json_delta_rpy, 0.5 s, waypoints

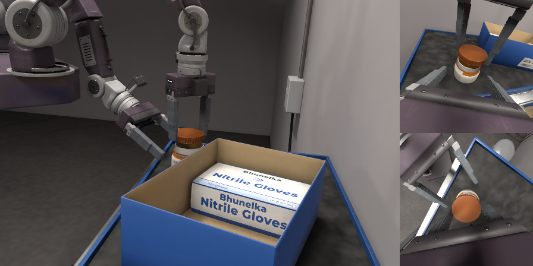R 335 -406 1059, 0 1 -100, 100 0 0, 76. L 319 -362 1011, 37 -79 -49, -90 -43 0, 110. Camera -168 -1120 1338, 57 76 -30, 81 -59 5

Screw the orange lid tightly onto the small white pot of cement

{"right": {"position": {"x": -0.6, "y": 0.1, "z": -4.2}, "rotation": {"roll": -0.3, "pitch": -0.1, "yaw": -0.2}, "grip": 0.60}, "left": {"position": {"x": 0.5, "y": 0.0, "z": -0.1}}}
